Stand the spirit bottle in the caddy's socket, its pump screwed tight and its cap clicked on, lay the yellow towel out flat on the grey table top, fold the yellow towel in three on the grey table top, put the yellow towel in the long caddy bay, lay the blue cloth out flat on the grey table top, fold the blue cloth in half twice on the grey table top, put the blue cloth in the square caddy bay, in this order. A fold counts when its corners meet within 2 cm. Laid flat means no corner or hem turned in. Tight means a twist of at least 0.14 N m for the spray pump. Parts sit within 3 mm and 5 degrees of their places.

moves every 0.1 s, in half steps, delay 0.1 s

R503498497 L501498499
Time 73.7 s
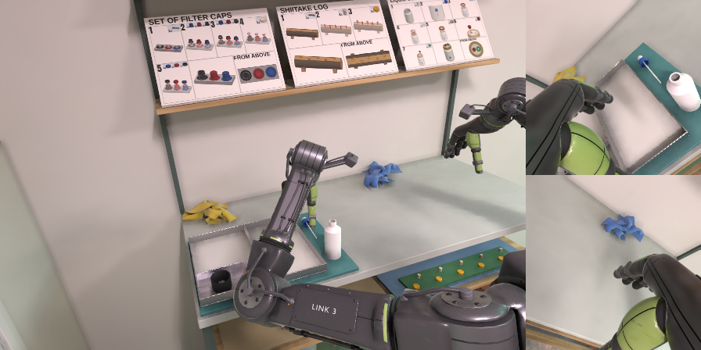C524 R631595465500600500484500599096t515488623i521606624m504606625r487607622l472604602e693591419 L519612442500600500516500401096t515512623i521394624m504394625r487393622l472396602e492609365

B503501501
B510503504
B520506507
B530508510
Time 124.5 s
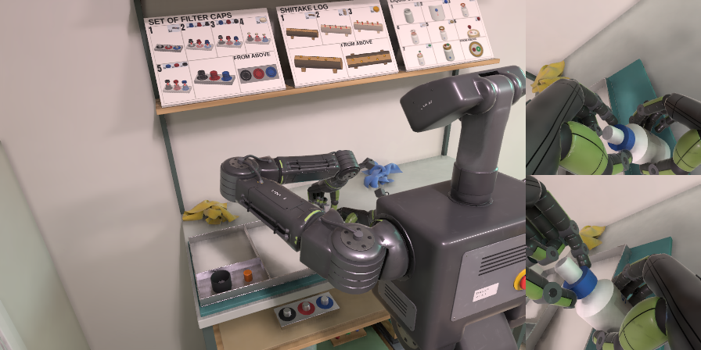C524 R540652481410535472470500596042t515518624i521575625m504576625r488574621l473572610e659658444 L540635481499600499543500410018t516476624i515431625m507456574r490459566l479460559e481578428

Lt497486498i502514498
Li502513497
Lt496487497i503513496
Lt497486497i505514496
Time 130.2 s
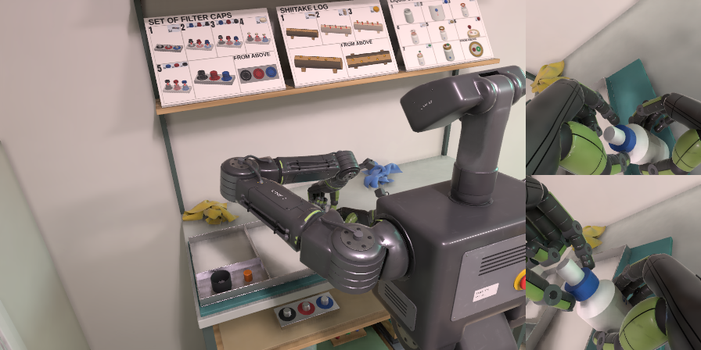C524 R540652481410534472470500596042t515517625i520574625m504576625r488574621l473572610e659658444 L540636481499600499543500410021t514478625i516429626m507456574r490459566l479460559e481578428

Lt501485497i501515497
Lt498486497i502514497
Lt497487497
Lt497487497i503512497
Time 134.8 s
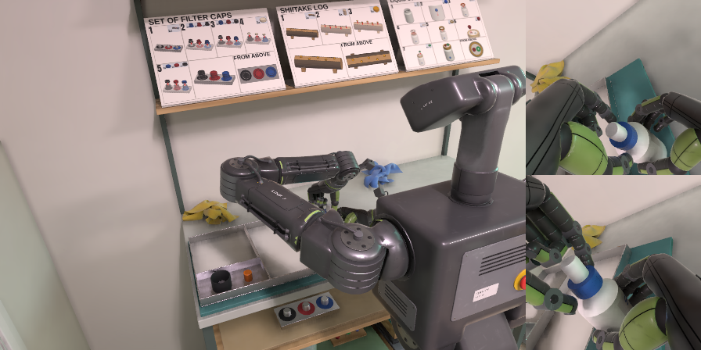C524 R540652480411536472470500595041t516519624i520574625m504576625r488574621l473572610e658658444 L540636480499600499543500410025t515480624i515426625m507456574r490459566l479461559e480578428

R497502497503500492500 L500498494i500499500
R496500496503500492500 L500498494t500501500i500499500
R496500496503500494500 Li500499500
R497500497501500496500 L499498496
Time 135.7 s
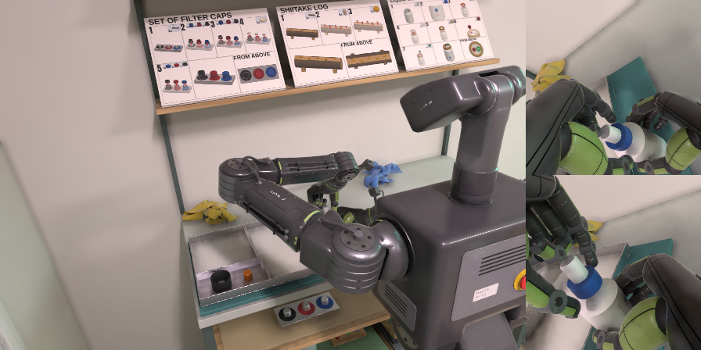C524 R539652480414544474470499595041t516519624i521574625m505576625r488574621l472571610e656658446 L539636479499600499543500410028t515482624i515424625m507456574r490459566l479461559e480578427

Lt500496500i500504500m499500500r500501500l500501500
Lt501490498i501510498m500500499r500500499l500500499
Lt500502500i500498500m500500501r500500501l500500501
hold
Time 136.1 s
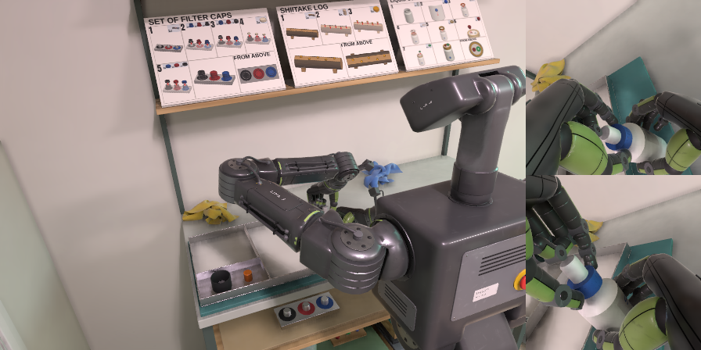C524 R539652480414544474470499595041t515519624i521574625m505576625r488574621l472571610e656658446 L539636480499600499543500410016t515474624i516431625m506456573r490460566l479461559e480578427

Lt500499500i500501500
Lt501486497i501514497m500500498r500500497l500500498
Lt502476493i503524493m500500497l501500497
Lm500500497r500500497
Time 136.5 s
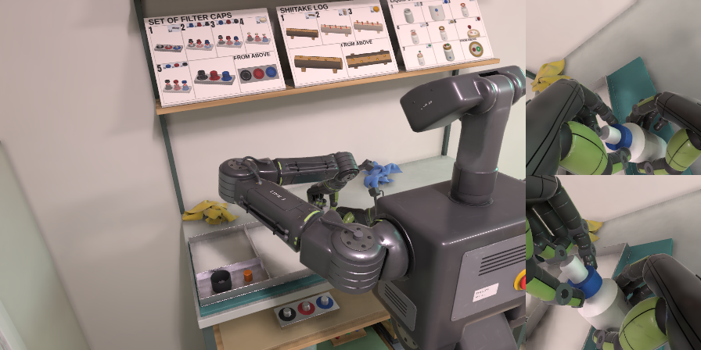C524 R539652480414544474470499595041t515519624i521574625m505576625r488574621l472571610e656658446 L539636480499600499543500410014t516473623i516432625m506456573r490460565l479461559e480578427

Lt502479493i503521493m500500497r500500497l501499497
Lt501479494m500500497r500500497
Li502521493m500500497r500500497l500500498
Lm500500497r500500497l500500498
hold
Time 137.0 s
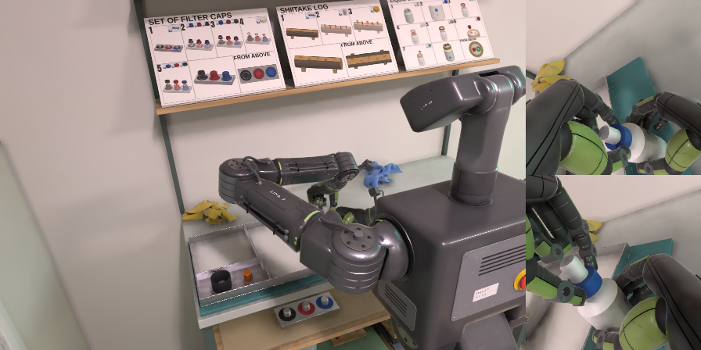C524 R539652480414544474470499595041t515519624i521574625m505576625r488574621l472571610e656658446 L539636480499600499543500410013t516472624i516433625m506456568r490460561l479460555e480578427

L499498499500502500500m500500497r500499497l500499498
L500498497500510500500
L500498497500516500500m500500497l500499498
L500498497500520500500t501476492i504524492m500499498r499499499
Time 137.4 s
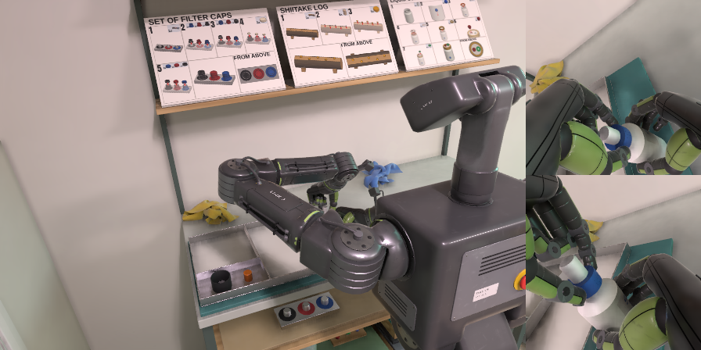C524 R539652480414544474470499595041t516519624i521574625m505576625r488574621l472571610e656658446 L539636480499600499540500408013t516472624i515433624m506456565r490459558l479459553e479579426

L499498499501522499500t501476491l500499499
L499498499501522499500t500476491i505525491r500499499e483498483
L500498497500520500500t499476491i504525491r500499499
L500498497500520500500
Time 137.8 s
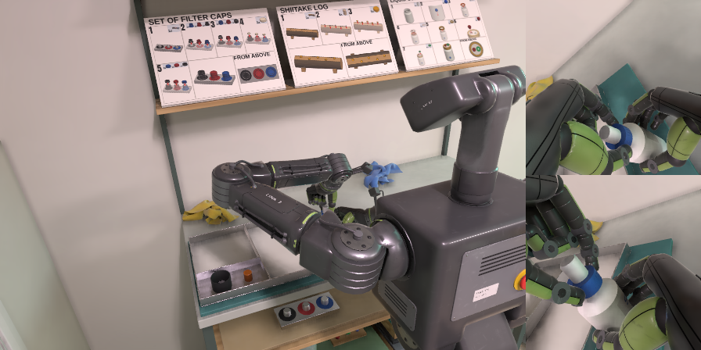C524 R539652480414544474470499596041t516519624i521574625m505576625r488574621l472571610e656658446 L539636480500600500526500403013t518472624i516433625m506455563r490458557l478458551e476579423

L501498499500520500500
L501498499500516500500
L501498499500512500500t496477492r500499500
L501498499500508500500
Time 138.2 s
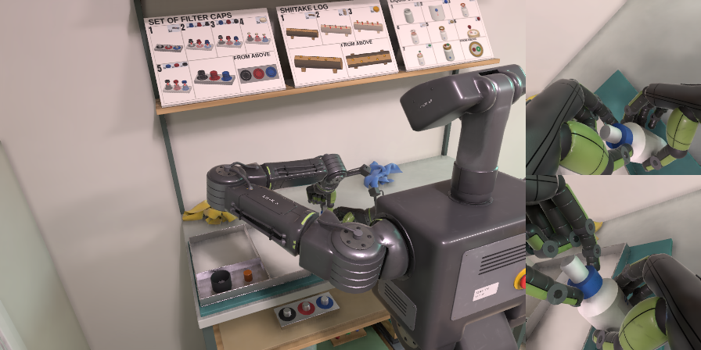C524 R539652480414544474471499596041t516519624i521574625m505576625r488574621l472571610e656658445 L539636480499600500513500401012t520471623i515433625m506455563r490458556l478458551e473579421

L503498497499508499500
L501498496499508499500t494477491i505526490
R501498499500500500500 L501498499500500500500
hold
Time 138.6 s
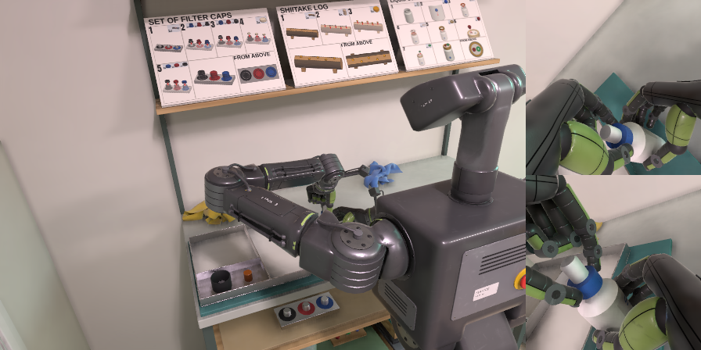C524 R539652480414544474471499596041t516518624i521574625m505576625r488574621l472571610e656658445 L539636479500600499507499400012t520471624i515433625m506455563r490457556l478458551e472580420

hold
Lt493477491
hold
Rt499532491i500482496m500489498
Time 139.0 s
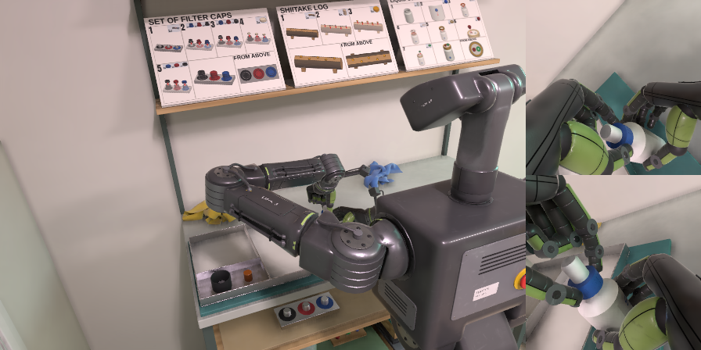C524 R539652480414544475471499596041t516519624i521574625m505576625r488574621l472571610e656658445 L539636480499600499509500400013t519471623i517433625m506455563r490457556l478458551e473580420

Rt499516497i500491498m500495499r500498500
Rt500499500i500501500m501500500r500501500
Rt500498500i500502500m500502500r500503500l500503500
Rt499497499i500504500m500505500r500505500l500505500
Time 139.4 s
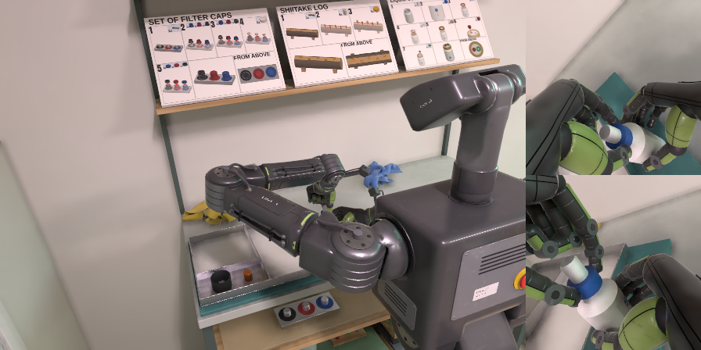C524 R539652480414544475471499596043t517517625i521574625m505576625r488574621l472571610e656658445 L539636480499600499509500400013t517471623i517433625m506455563r490457556l478458551e473580420

Rt498491499i500509500m500509500r500508500l500514500 Lt500477492
Ri500507500m500505500 Lt506482495i500520493
Rt499496500m499502500 Lt510482495
Rt499500500 Lt511481495
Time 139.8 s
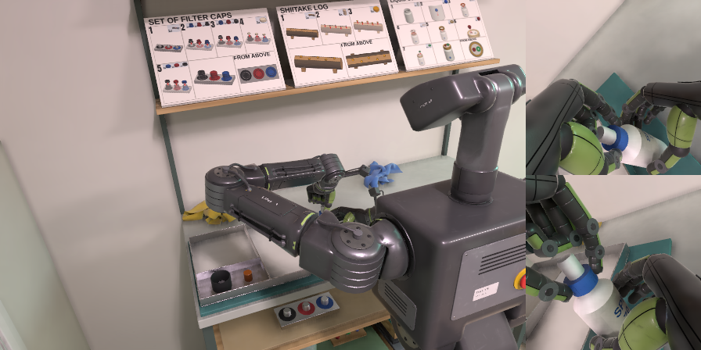C524 R539652480414544474471499596059t516509624i521582625m505583625r488582621l472584610e656658445 L539636480499600499509499400011t506471622i519435625m506455563r490457556l478458551e473580420

R501496499t500492500i500510500m499510500r500511500l500508498 Lt510480494
R506494500
R508494500i500508500m500508500
Rt500498500l500503499
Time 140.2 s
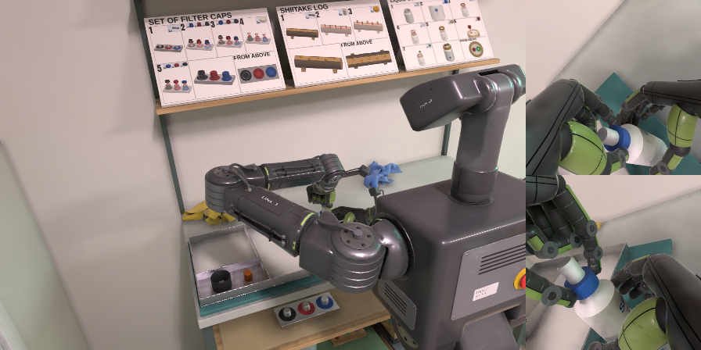C524 R539652480414544474471499596073t515502624i521591625m504591625r488592621l472592608e656657445 L539636480499600499508499400013t514473624i517434625m506455563r490457556l478458551e473580420

hold
hold
hold
R501498499 L500496497
R514494500t500499500i500501500m500501500r500501500l500501500 L500486497
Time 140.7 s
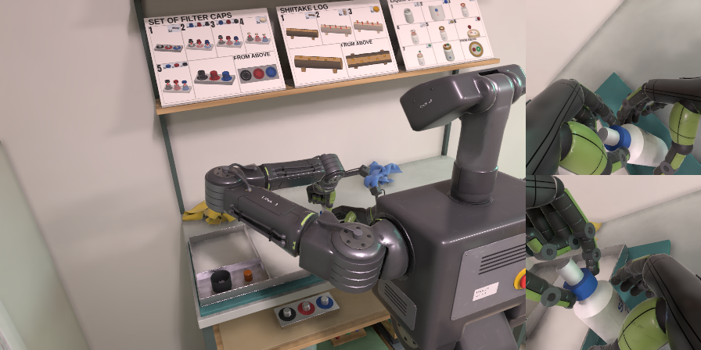C524 R540652480414544474471499596078t515500624i521593625m504593625r488594621l472595607e657657446 L539636480499600499508499400013t514473624i517434625m506455563r490457556l478458551e473580420

R530488505t500497500i500502500m500503500r500503500l500502499 L500474497
R542480509i500502500 L497464497
R549474511 L490456493501500499500
R554470509 L472446485
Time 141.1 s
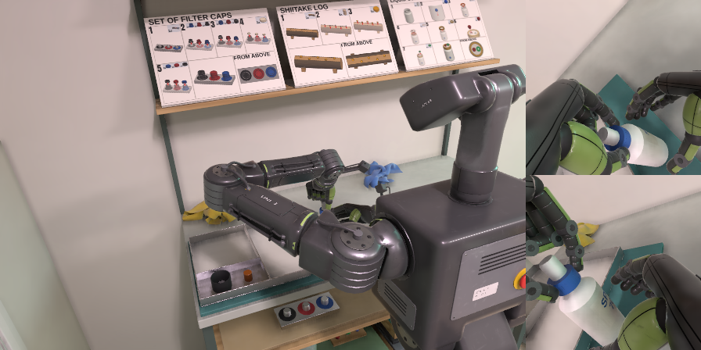C524 R545650482414544474471499596082t515498624i521595625m504596625r488596621l472595607e662655446 L538632479499600499509499400013t514473624i517434625m506455563r490457556l478458551e472578419

R554470509 L454444475
R547474508 L443458469
R537478506500500497500 L438476468e464498437
R528480503501500496500 L435490471t505478493i502519494
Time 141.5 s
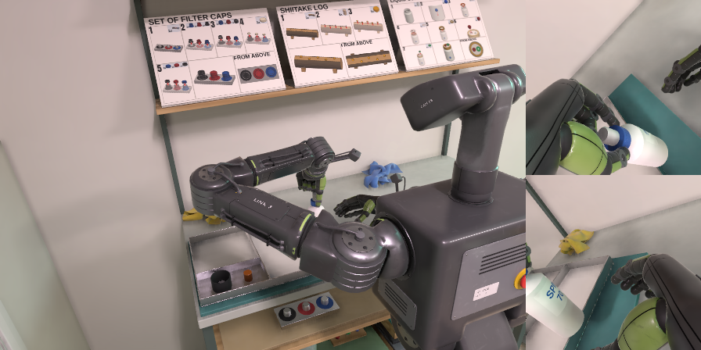C524 R556644484414544474471499596083t515497624i521595625m504596625r488597621l473595607e673648447 L530622475500600500509500400013t514473624i517434625m506455563r490457556l478458551e466575409

R525482500501498496500 L435496471
R523484500500498494500 L435500468
R521484502502500493500 L436498465
R518486502503500494500 L434496464
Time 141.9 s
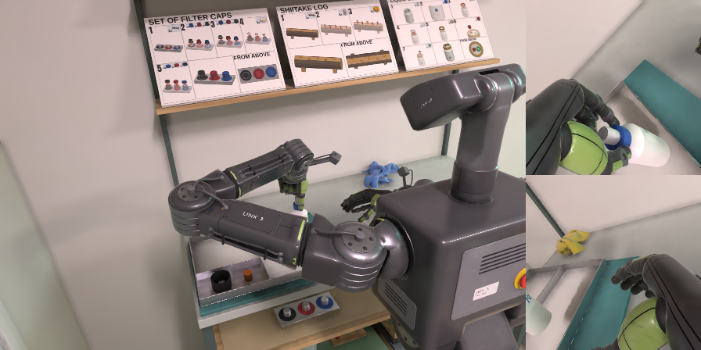C524 R562641485416547474470500595083t515497624i521595625m504596625r488597621l473595607e678643449 L515621469500600500509500400013t517472624i516434625m506455563r490457556l478458551e459578394

R517488500501500496500 L431494464
R517488500501500496500 L431494464
R517488500501498496500 L430494462t502479493i502520493
R516488499502498493500 L430496465499500501500
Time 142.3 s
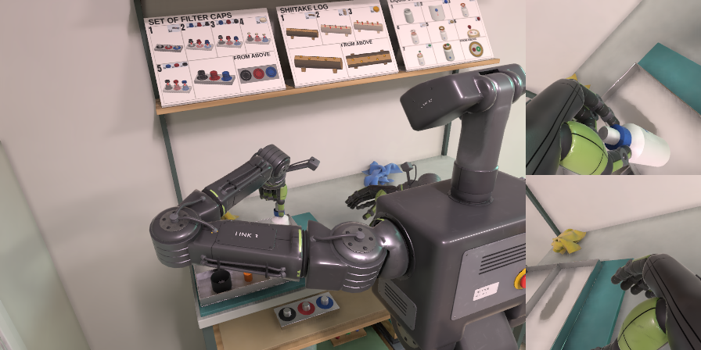C524 R566638485418551475471499596083t515497624i521595625m504596625r488597621l473595607e681639450 L501620461500600500508500400013t517472624i516434625m506455563r490457556l478458551e454583378

R516488499502500493500 L428498466
R517488500501500496500 L430498465
R517488500501500496500 L431498464
R518486499501500496500 L433498465
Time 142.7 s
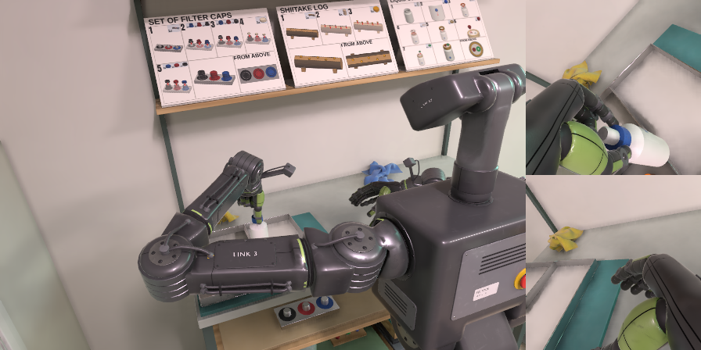C524 R569636486420554475470500595083t515497624i521595625m504596625r488597621l473595607e684636451 L485620454500600500508500400013t517472624i515434625m506455563r490457556l478458551e454588362

R520486500501500496500 L433498465
R520486500502498493500 L431500466
R520486500502498493500 L431504466t501479493
R520488500501500496500 L437506472
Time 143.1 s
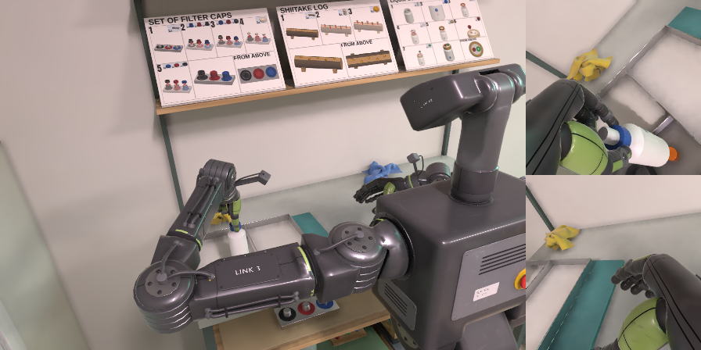C524 R573634486422558475470500595083t515497624i521595625m504596625r488597621l473595607e687632451 L469620446500600500508500400013t517472624i515434625m506455563r490457556l478458551e456592351

R520488500501500496500 L444508476
R517490500501500496500 L455506479e506512480
R513492499 L471504484
R507496499 L486500491
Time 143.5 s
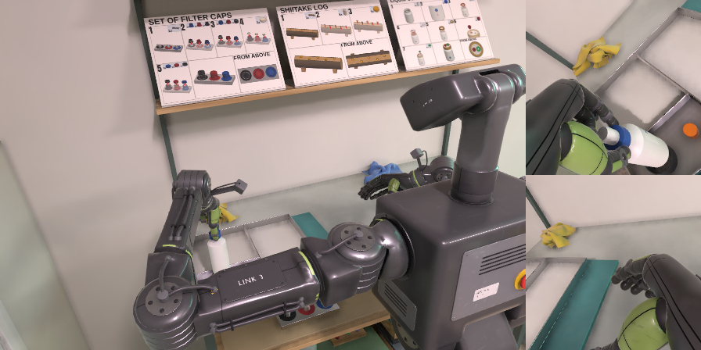C524 R576632486425561476470500595083t515497624i521595625m504596625r488597621l473595607e689629451 L457622441500600500508500400013t516472624i515434625m506455563r490457556l478458551e457594344

L497498497
hold
hold
hold
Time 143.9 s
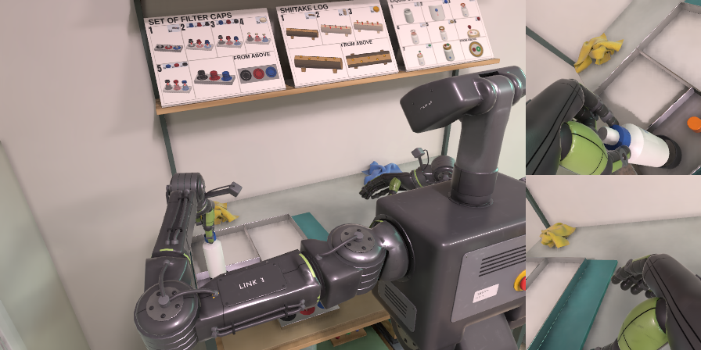C524 R577631486425561476469500595083t515497624i521595625m504596625r488597621l473595607e690628451 L455623440500600500508500400013t516472624i515434625m506455563r490457556l478458551e458595344

hold
hold
L506496500
hold
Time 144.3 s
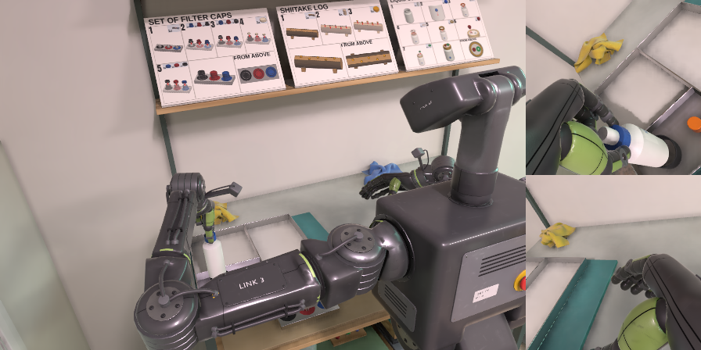C524 R577631486425561476469500595083t515497624i521595625m504596625r488597621l473595607e690628451 L455623440500600500508500400013t516472624i515434625m506455563r490457556l478458551e458595344

hold
hold
Lt501480494i503521493
hold
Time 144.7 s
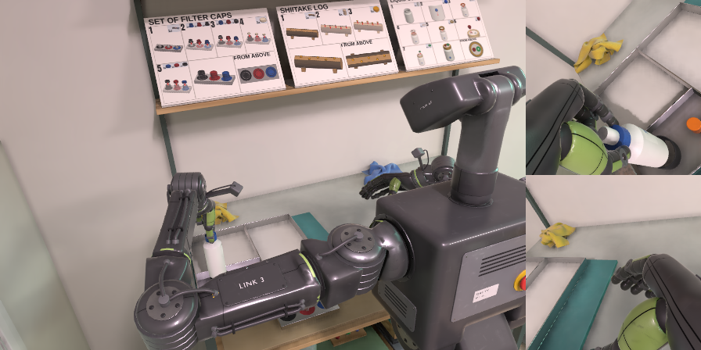C524 R577631486425561476469500595083t515497624i521595625m504596625r488597621l473595607e690628451 L455623440500600500508500400013t516472624i515434625m506455563r490457556l478458551e458595344

hold
hold
L501498499
L503498500
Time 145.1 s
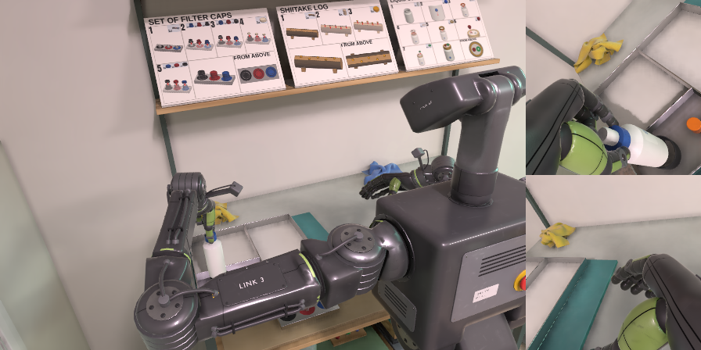C524 R577631486425561476469500595083t515497624i521595625m504596625r488597621l473595607e690628451 L455623440500600500508500400013t515472624i515434625m506455563r490457556l478458551e458595344

L504500501
L506502503
L506506503
L506508500
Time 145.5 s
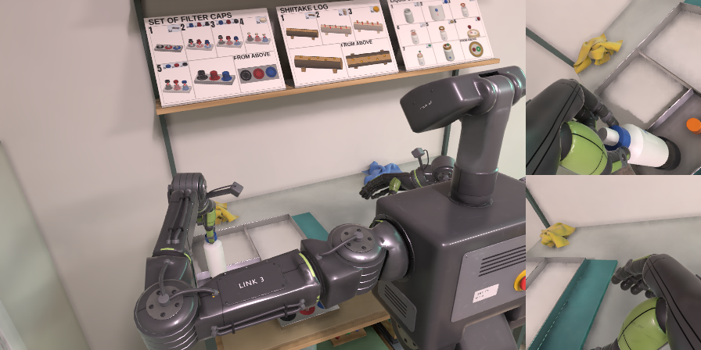C524 R577631486425561476469500595083t515497624i521595625m504596625r488597621l473595607e690628451 L455623441500600500508500400013t515472624i515434625m506455563r490457556l478458551e457595344

L504508499
L504508499
L503510500
L501510499
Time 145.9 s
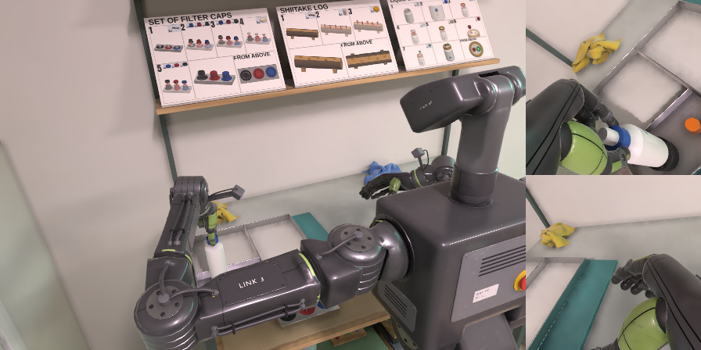C524 R577631486425561476469500595083t515497624i521595625m504596625r488597621l473595607e690628451 L456626441500600500508500400013t515472624i515434625m506455563r490457556l478458551e458595344

L501508499
L503508500
L503508500
L503508500
